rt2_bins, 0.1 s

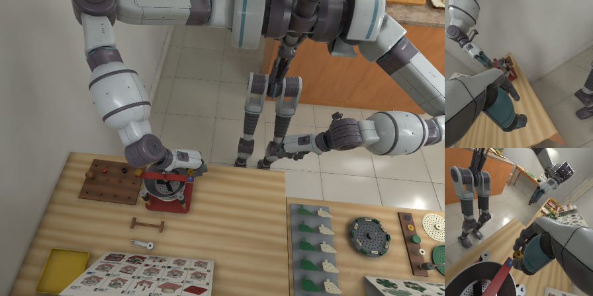R 521 -343 229, -1 0 -100, -25 97 0, 16, tips 21 40 153, 34 76 155, 9 75 154. L 415 23 225, -2 -2 -100, 2 100 -2, 23, tips 21 -28 153, 22 -88 154, 9 -54 93. Base. Camera 916 -216 1113, -50 -2 -87, -9 100 3

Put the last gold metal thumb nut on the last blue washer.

0 128 128 128 128 128 128 253 128 128 128 128 128 128 128 128 128 128 128 128 128 128 128 205 128 128 128 128 128 128 128 128 128 128 128 128
